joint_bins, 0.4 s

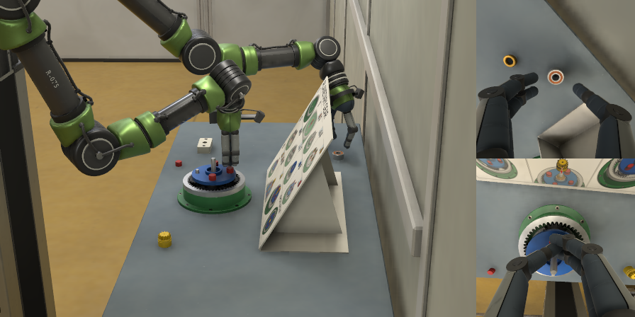R joints -39 15 96 36 -91 121, 430 140 98, 0 0 -100, 25 -97 0, 0, tips 0 1 141, 12 0 144, -12 1 144. L joints 24 38 53 38 -79 104, 680 418 58, 0 0 -100, 67 -74 0, 51, tips 0 35 145, 12 -34 146, -12 -33 147. Torso joints 668. Base. Camera 748 -1570 852, -16 91 -39, 99 16 -2

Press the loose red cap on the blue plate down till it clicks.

128 127 124 128 132 126 0 128 128 128 128 128 128 128 128 128 128 128 127 128 128 128 104 128 128 128 128 128 128 128 128 128 128 128 128 128
